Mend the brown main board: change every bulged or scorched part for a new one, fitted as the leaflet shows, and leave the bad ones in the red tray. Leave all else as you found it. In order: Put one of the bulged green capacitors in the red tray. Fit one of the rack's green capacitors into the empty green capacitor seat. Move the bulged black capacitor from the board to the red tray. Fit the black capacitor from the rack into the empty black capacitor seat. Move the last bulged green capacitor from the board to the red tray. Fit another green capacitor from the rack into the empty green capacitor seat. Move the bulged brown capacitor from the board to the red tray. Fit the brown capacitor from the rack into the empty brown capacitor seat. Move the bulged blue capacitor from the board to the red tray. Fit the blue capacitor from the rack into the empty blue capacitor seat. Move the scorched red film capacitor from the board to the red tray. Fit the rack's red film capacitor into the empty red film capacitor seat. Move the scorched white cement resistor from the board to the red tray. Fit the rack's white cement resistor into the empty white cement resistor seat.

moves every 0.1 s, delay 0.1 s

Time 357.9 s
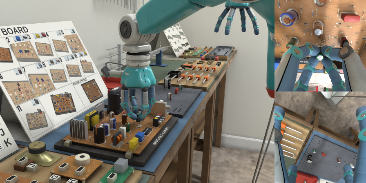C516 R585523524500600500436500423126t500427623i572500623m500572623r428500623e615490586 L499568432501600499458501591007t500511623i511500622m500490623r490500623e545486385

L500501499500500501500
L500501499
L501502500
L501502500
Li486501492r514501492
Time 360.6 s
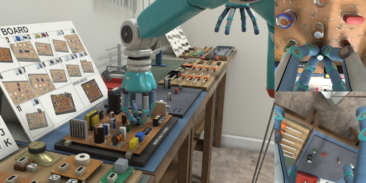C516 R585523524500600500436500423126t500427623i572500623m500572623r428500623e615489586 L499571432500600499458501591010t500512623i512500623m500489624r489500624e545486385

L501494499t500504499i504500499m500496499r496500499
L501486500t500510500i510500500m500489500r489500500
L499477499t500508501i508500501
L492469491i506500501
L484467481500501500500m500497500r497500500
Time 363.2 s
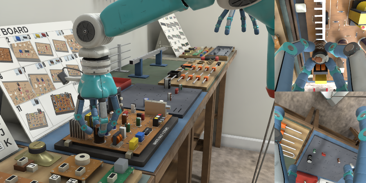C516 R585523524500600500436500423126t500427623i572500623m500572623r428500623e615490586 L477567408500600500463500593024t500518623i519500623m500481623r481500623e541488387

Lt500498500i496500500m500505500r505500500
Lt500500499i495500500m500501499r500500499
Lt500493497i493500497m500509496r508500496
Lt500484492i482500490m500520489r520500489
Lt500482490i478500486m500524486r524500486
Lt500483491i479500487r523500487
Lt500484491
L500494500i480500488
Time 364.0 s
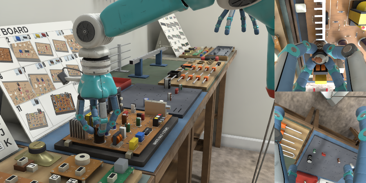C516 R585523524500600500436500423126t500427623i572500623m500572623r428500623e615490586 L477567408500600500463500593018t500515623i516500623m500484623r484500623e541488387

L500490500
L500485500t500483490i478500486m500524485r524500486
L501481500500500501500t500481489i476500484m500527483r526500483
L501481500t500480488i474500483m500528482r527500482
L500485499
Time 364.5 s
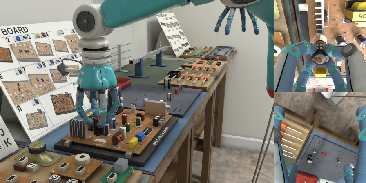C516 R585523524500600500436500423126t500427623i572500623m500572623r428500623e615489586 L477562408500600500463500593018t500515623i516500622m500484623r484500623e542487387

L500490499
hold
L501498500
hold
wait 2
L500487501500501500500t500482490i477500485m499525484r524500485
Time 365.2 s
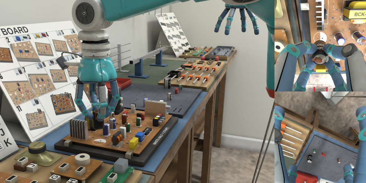C516 R585523524500600500436500423126t500427623i572500623m500572623r428500623e615490586 L476559408500600500463500593018t500515623i515500622m500484623r484500623e543487386

L500476506500503500500t500484491i479500487m499523486r522500487
L500470519500509501500t500485492i481500488m499522487r521500488
L500470533501516501500i482500489m499521488r520500489
L499478547501522501500t500486493i482500490m499520489r519500490
L498488555501525501500i483500490m499519489
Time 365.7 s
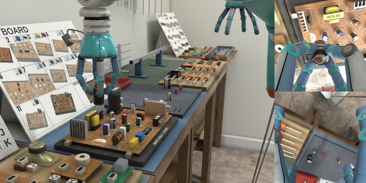C516 R585523524500600500436500423126t500427623i572500623m500572623r428500623e615490586 L476546419499600501480499598018t500515623i516500622m500484623r484500623e543486387

L498495558500527502500t500487493i483500491m499519490r518500490e479504520
L498497559501528502500m499519490
L498497560501528503500i484500491m499518490
L498500558500528502500
L498499558500528503500
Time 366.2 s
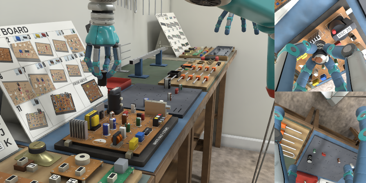C516 R585523524500600500436500423126t500427623i572500623m500572623r428500623e615489586 L475545451496600503532499595019t500516623i516500622m500484623r484500623e531488399

L499498559500527503500
L499498559500527503500
L498498558500528503500t500487494m499518491r517500491
L497498558500528503500
L497498558499528503500
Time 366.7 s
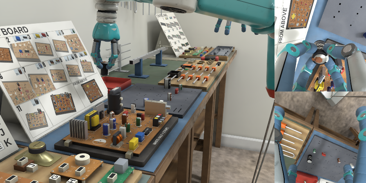C516 R585523524500600500436500423126t500427623i572500623m500572623r428500623e615489586 L473545484493600505576502565019t500516623i516500622m500484623r484500623e519492419

L497498558499527504500
L498498559499527504500
L499500558499528504500
L499503557499528504500t500487493i483500491m499519490r518500491
L499514552499525504500t500486492i482500490m499520489r519500490
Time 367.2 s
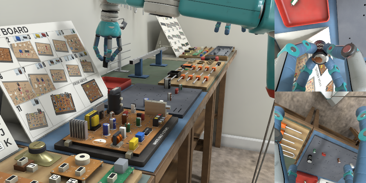C516 R585523524500600500436500423126t500427623i572500623m500572623r428500623e615489586 L472546517490599507598509518019t500516623i516500622m500484623r484500623e515496448

L499526545499521503500
L500539527499513502500
L501545511500505501500
L500539501
L501527499
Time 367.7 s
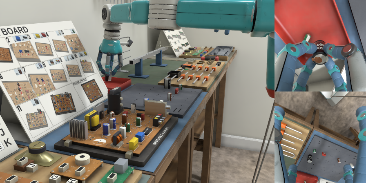C516 R585523524500600500436500423126t500427623i572500623m500572623r428500623e615489586 L471564533489599508599512492019t500515623i516500622m500484623r484500623e518506468

L501513499t500486493m499520489
Lm499520489
Lm499520489
Lm499520489
Lt500489495i486500493m499516492r515500493
L501497500t500496499i495500498m500506498r505500498
Lt500501500i501500500m500499500r499500500
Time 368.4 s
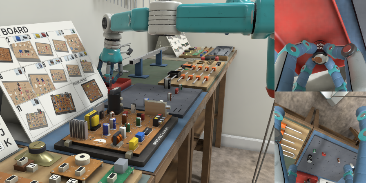C516 R585523524500600500436500423126t500427623i572500623m500572623r428500623e615489586 L471570533489599508599512492019t500516623i516500622m500483623r484500623e518510468

L501497500t500502500i502500500m500498500r498500500
Lt500503499i503500499m500497499r497500499
L500496499t500504499i504500499m500496499r496500499
L500494499t500507500i507500500m500494500r493500500
L501488499i505500501
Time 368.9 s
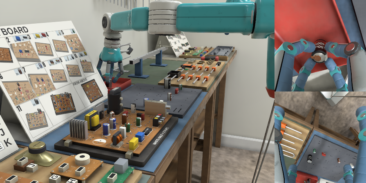C516 R585523524500600500436500423126t500427623i572500623m500572623r428500623e615489586 L471569533489599508599512492028t500520623i520500622m500479623r480500622e518510468

L503481500500502500500
L513478500499508500500r499500500
L527481499497515500500i501500500
L541486499496523500500e496485482
L552491499495529499500
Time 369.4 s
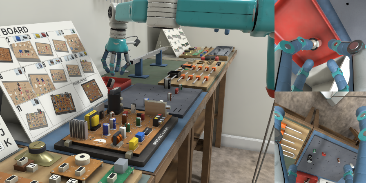C516 R585523524500600500436500423126t500427623i572500623m500572623r428500623e615489586 L479560533490599508596512475037t500525624i525500623m500475623r475500623e517505465

L557494499495532498500
L557495499495532497500
L557494499495532497500
L557495500496532497500
L551497500497529497500
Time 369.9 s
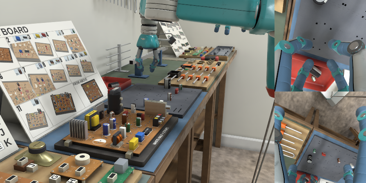C516 R585523524500600500436500423126t500427623i572500623m500572623r428500623e615489586 L510558533496600503565504424037t500525624i525500623m500475623r475500623e516500459

L543499499498524497500
L529506500499516498500
L516512500499509499500
L507509499
hold
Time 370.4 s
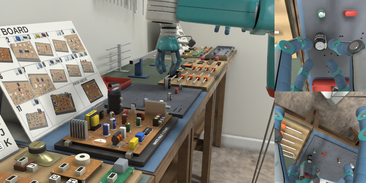C516 R585523524500600500436500423126t500427623i572500623m500572623r428500623e615489586 L527561532500600500537500407037t500525624i525500623m500475623r475500623e516501461

hold
hold
L500506500
L500513501
L500515500
L500513500
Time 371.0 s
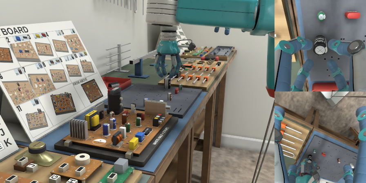C516 R585523524500600500436500423126t500427623i572500623m500572623r428500623e615489586 L527565533500600500537500407037t500525624i525500623m500475623r475500623e516503461

L500507500
hold
L501499499
hold
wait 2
Lt500494500i496500500m500505500r505500500
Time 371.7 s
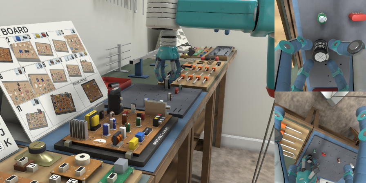C516 R585523524500600500436500423126t500427623i572500623m500572623r428500623e615489586 L527569533500600500537500407037t500525624i525500623m500475623r475500623e516505462

hold
Lt500494499i496500500m500506499
Lt500494500i496500500m500506500r505500500
Lt500495500i496500500m500505500r505500500
Lt500495500i496500500m500505500r505500500
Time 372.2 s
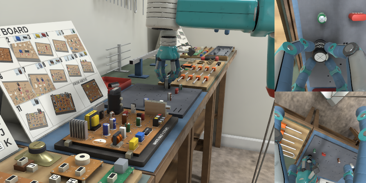C516 R585523524500600500436500423126t500427623i572500623m500572623r428500623e615489586 L527569533500600500537500407022t500517624i520500623m500482623r481500623e516505461

Lt500500499i496500500m500500499r505500500
Lt500501499i495500500m500500499r500500499
L501496500t500495498i497500499m500505498r504500498
L501491499t500489496i491500495m500513495r512500494
L501486499t500487495i487500493m500517493r516500493
L501483499
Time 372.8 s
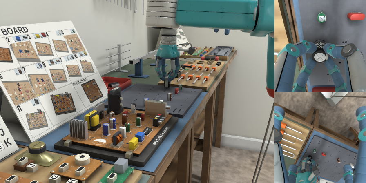C516 R585523524500600500436500423126t500427623i572500623m500572623r428500623e615489586 L527566532500600500537500407020t500515623i517500623m500483623r483500623e516505461

L501486500t500489495
L501492499
L500497499
hold
hold
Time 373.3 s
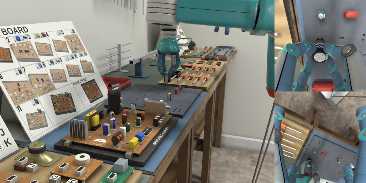C516 R585523524500600500436500423126t500427623i572500623m500572623r428500623e615489586 L527562532500600500537500407019t500515624i516500623m500483624r484500623e516502461

hold
L500488497500498500500
L498479492500494500500
Re500501500 L492481478500484500500e497486477
L486489463500473500500e496489462
L480495451500465500500e497493451
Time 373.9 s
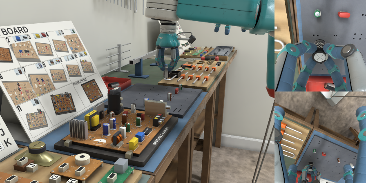C516 R585523524500600500436500423126t500427623i572500623m500572623r428500623e615489586 L525556528500600500548500412019t500515624i516500623m500483624r484500623e516498456

L478497445500461500500e501491445
L477498443500459500500
L477498442500458500500
L477499442500458499500
L478498442500458499500
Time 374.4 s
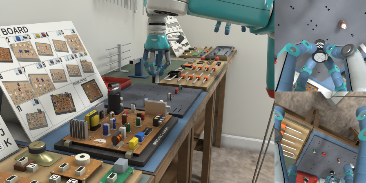C516 R585523524500600500436500423126t500427623i572500623m500572623r428500623e615490586 L513556499500600500594500467019t500515624i516500623m500483624r484500623e517494426

L478498442500458500500
L478498442499459500500
L478498442499459500500
L477498442500458500500
L476499442500458500500
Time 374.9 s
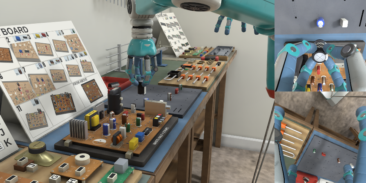C516 R585523524500600500436500423126t500427623i572500623m500572623r428500623e615490586 L500556467500600500589500545019t500515623i516500623m500483624r484500623e529491401

L477499443499459500500
L477499444499459500500
L478499444500459500500
L479498443500459500500
L479498443500459500500
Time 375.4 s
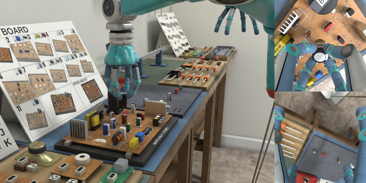C516 R585523524500600500436500423126t500427623i572500623m500572623r428500623e615490586 L487556436501600500530499595019t500515623i516500623m500483624r484500623e540487389

L480498447499462500500
L482500454499468500500
L488506468500478500500
L493513482500487500500
L497515493
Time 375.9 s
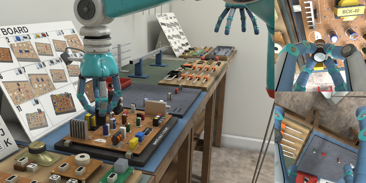C516 R585523524500600500436500423126t500427623i572500623m500572623r428500623e615490586 L477557410501600501467500594019t500515623i516500623m500483624r484500623e543486386

L500513498
L501506500
hold
hold
L501500500500499500500
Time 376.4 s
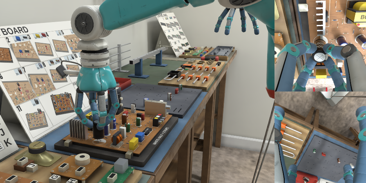C516 R585523524500600500436500423126t500427623i572500623m500572623r428500623e615490586 L476563408501600501463500593019t500515623i516500623m500483624r484500623e542488387

L501501501
L501501501
L501501500
L501502500
L501502500
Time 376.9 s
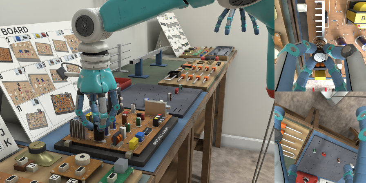C516 R585523524500600500436500423126t500427623i572500623m500572623r428500623e615490586 L476564408501600500462500592019t500515623i516500623m500483624r484500623e542488387

Li486499492m499517491r515499492
Lt500488494i484499492m499519490r517499491
Lt500486493i483499491m499521489r519499490
Lt500485492i482499490m499521488r520499489
Li482499490m499521488r520499489
L500502499i482499490m499521488r520499489
L500504499
L500505499
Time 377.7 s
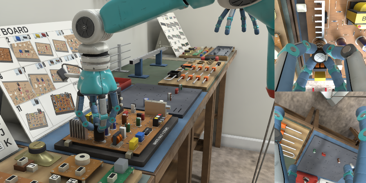C516 R585523524500600500436500423126t500427623i572500623m500572623r428500623e615490586 L476565408501600501462500592018t500515623i516500622m500483623r484500623e542488387

L500506499499500500500
L501506499
L501505500
L501501499i482499490m499521489r519499489
L500499500
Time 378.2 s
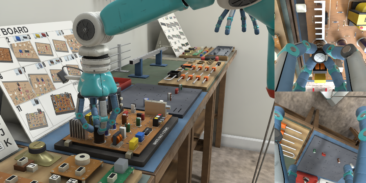C516 R585523524500600500436500423126t500427623i572500623m500572623r428500623e615490586 L477566408500600500462500592018t500515623i516500622m500483623r484500623e541488387

L500498500
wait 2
Lt500493497i491499496m499511496r510499496
L500499499t500501500i499500500m500501500r501500500
Lt500502500i501500500m500499500r499500500
Lt500502500i502500500m500498500r498500500
L501498500t500503499i504500499m500497499r497500499
L501495500t500503500i504500500m500496500r497500500
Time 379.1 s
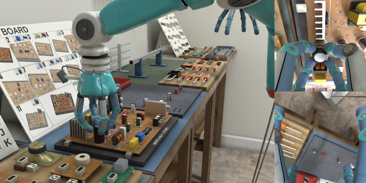C516 R585523524500600500436500423126t500427623i572500623m500572623r428500623e615490586 L476566408501600500462501592024t500518624i518500623m500481624r481500623e541488387

L500487499i503500500m500497500r498500500
L502480501500499500500t500502500i501500501m500499500r498500500
L514480511500496500500
L526485522500492500500
L532491528500490501500
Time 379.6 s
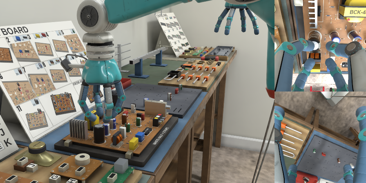C516 R585523524500600500436500423126t500427623i572500623m500572623r428500623e615490586 L480559411501600500458501591030t500521623i521500623m500478623r479500623e544486386

L532498528500489501500e512497492
L523507519500492500500
L511512510501496500500
L505509503
hold
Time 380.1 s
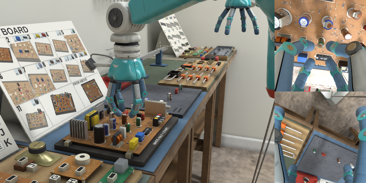C516 R585523524500600500436500423126t500427623i572500623m500572623r428500623e615490586 L492562422500600500446500584030t500521623i521500623m500478623r478500623e549484383

hold
hold
L500508500
L500517500
L500519500
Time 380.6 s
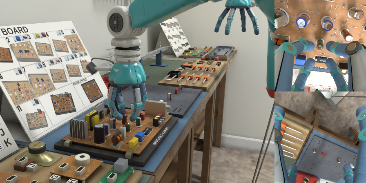C516 R585523524500600500436500423126t500427623i572500623m500572623r428500623e615489586 L492565422500600500446500584030t500521623i521500623m500478623r478500623e548485383

L500516500
L500509499
L500501499500500500500
hold
hold
Lt500496500i496500500m500505500r504500500
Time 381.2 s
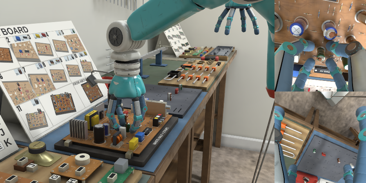C516 R585523524500600500436500423126t500427623i572500623m500572623r428500623e615490586 L492571422500600500446500584030t500521623i521500623m500478623r478500623e546486385

Lt500495500i495500500r505500500
Lt500495500i495500500m500506500r505500500
Lt500495500i495500500m500506500r505500500
Lt500495500i495500500m500506500r505500500
Lt500495500i495500500m500506500r505500500
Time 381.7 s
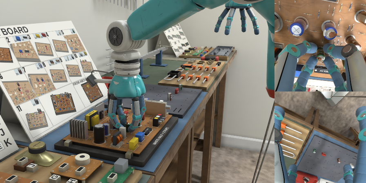C516 R585523524500600500436500423126t500427623i572500623m500572623r428500623e615490586 L492571422500600500446500584016t500515623i515500623m500485624r484500623e546486385

Lt500495500i494500500m500506500r505500500
Li494500500m500506500r505500500
Lt500500499i494500500m500501499r501500500
L500496500t500494496i492500495m500510494r508500495
L500492500t500485491i481500487m500522486r520500487
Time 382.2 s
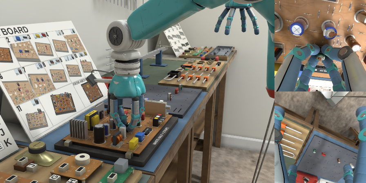C516 R585523524500600500436500423126t500427623i572500623m500572623r428500623e615490586 L492571422500600500446500584010t500512624i510500625m500489625r487500624e546486384

L500487501t500479487i473500478m500530478r529500479
L501483501t500478485i471500476m500531475r530500477
L501482500i472500477r530500477
L500484499i472500478
L500490499
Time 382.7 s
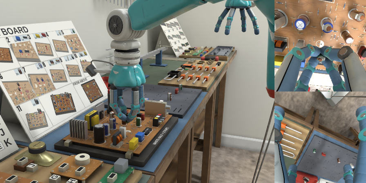C516 R585523524500600500436500423126t500427623i572500623m500572623r428500623e615489586 L492564422500600500446500584006t500510623i508500622m500491623r489500623e548485384

L501495500t500479486
hold
hold
L500487502500501500500t500480487i474500480m499529478r529500479
L500475506500503500500t500482489i476500483m499527481r526500482
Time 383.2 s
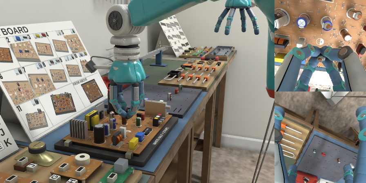C516 R585523524500600500436500423126t500427623i572500623m500572623r428500623e615490586 L492562422500600500446500584006t500510623i508500622m500491623r489500623e548484383

L498469520501509501500t500483490i478500485m499525483r525500484
L497470535501516501500t500484491i479500486m499524484r523500485
L496479548501522502500t500485491i480500487m499523485
L495489556501526503500i481500487m499522486r522500486
L494495559501528503500m499522486r521500486
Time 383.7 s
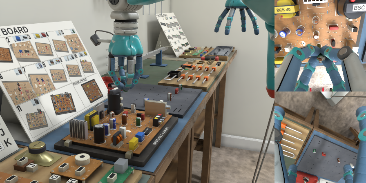C516 R585523524500600500436500423126t500427623i572500623m500572623r428500623e615489586 L490549440498600502471498596006t500510623i509500623m500490623r489500623e544485387

L494498559502528503500t500486492i482500488m499521487r521500487
L495499560502527503500m499521487e471507533
L495499560501527504500m499521487
L495498560500527505500m499521487
L495499559500527504500m499521487r520500487
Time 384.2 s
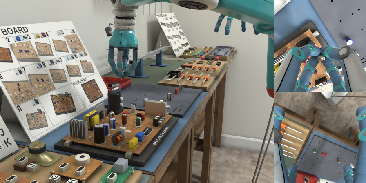C516 R585523524500600500436500423126t500427623i572500623m500572623r428500623e615489586 L487549473493600506524496597007t500510623i509500623m500490623r489500623e527490404

L496498559501528504500m498521487
L496498560501528505500m498521487
L495498560500527506500m498521487
L495498559499527506500m498521487e491503552
L494497558499527506500m498521487
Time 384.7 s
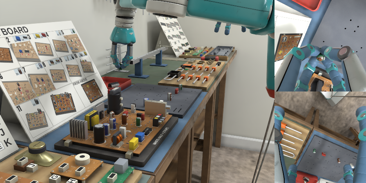C516 R585523524500600500436500423126t500427623i572500623m500572623r428500623e615489586 L484549507489599510570500572007t500510623i509500623m500490624r489500623e516496430

L494497558499527506500m498520487
L494500559499527506500m498520487
L495503559499527506500m498521487r520501488
L496512554499525506500m498521487r520501488
L497525546499522506500m498521487r520501488
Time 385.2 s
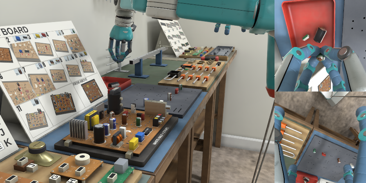C516 R585523524500600500436500423126t500427623i572500623m500572623r428500623e615489586 L480550539485598514595510528007t500510623i509500623m500490624r489500623e517499462

L497539529499514504500m498521487r520501488
L498546511500506502500m498521487r520501488
L499540502t499486492m498521487r520501488
L501528500t499486492i482501489m498521487r520501488
L501514500t499486492i482501489m498521487r520501488
